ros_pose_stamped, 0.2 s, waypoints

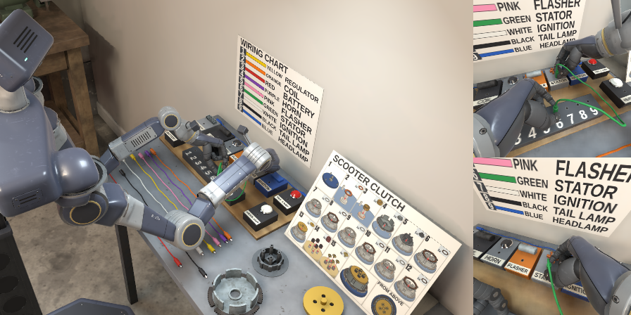R 698 -63 66, -2 54 -84, 100 1 -2, 7, tips 15 31 124, 16 63 125, 6 44 72, -10 40 63, -22 40 57. L 585 -11 66, -2 -55 -84, -100 -1 4, 7, tips 15 -31 124, 15 -63 125, 7 -44 68, -10 -41 61, -22 -40 55. Base. Camera -101 -1022 1114, 46 62 -63, 82 -57 4
right_pose: {position: {x: 0.6982, y: -0.0634, z: 0.0663}, orientation: {x: -0.676, y: -0.680, z: -0.192, w: 0.206}}
right_gripper: {position: 0.0072}
right_thumb: {thumb_x: 0.0150, thumb_y: 0.0313, thumb_z: 0.1242}
right_index: {index_x: 0.0155, index_y: 0.0634, index_z: 0.1253}
right_middle: {middle_x: 0.0063, middle_y: 0.0436, middle_z: 0.0719}
right_ring: {ring_x: -0.0097, ring_y: 0.0396, ring_z: 0.0631}
right_little: {little_x: -0.0217, little_y: 0.0398, little_z: 0.0569}
left_pose: {position: {x: 0.5850, y: -0.0109, z: 0.0659}, orientation: {x: 0.686, y: -0.669, z: 0.192, w: 0.213}}
left_gripper: {position: 0.0074}
left_thumb: {thumb_x: 0.0150, thumb_y: -0.0309, thumb_z: 0.1245}
left_index: {index_x: 0.0155, index_y: -0.0629, index_z: 0.1255}
left_middle: {middle_x: 0.0067, middle_y: -0.0437, middle_z: 0.0679}
left_ring: {ring_x: -0.0098, ring_y: -0.0411, ring_z: 0.0612}
left_little: {little_x: -0.0216, little_y: -0.0398, little_z: 0.0555}
base: {forward: 0.0000, left: 0.0000, turn_left: 0.000}

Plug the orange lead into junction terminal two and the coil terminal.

right_pose: {position: {x: 0.6982, y: -0.0633, z: 0.0663}, orientation: {x: -0.676, y: -0.681, z: -0.192, w: 0.206}}
right_thumb: {thumb_x: 0.0148, thumb_y: 0.0310, thumb_z: 0.1243}
right_index: {index_x: 0.0158, index_y: 0.0630, index_z: 0.1259}
right_middle: {middle_x: 0.0060, middle_y: 0.0436, middle_z: 0.0743}
right_ring: {ring_x: -0.0098, ring_y: 0.0398, ring_z: 0.0659}
right_little: {little_x: -0.0211, little_y: 0.0391, little_z: 0.0583}
left_pose: {position: {x: 0.5851, y: -0.0107, z: 0.0657}, orientation: {x: 0.686, y: -0.669, z: 0.192, w: 0.213}}
left_gripper: {position: 0.0073}
left_thumb: {thumb_x: 0.0150, thumb_y: -0.0314, thumb_z: 0.1240}
left_index: {index_x: 0.0147, index_y: -0.0622, index_z: 0.1255}
left_middle: {middle_x: 0.0067, middle_y: -0.0437, middle_z: 0.0709}
left_ring: {ring_x: -0.0098, ring_y: -0.0409, ring_z: 0.0628}
left_little: {little_x: -0.0215, little_y: -0.0395, little_z: 0.0582}
base: {forward: 0.0000, left: -0.0001, turn_left: 0.000}
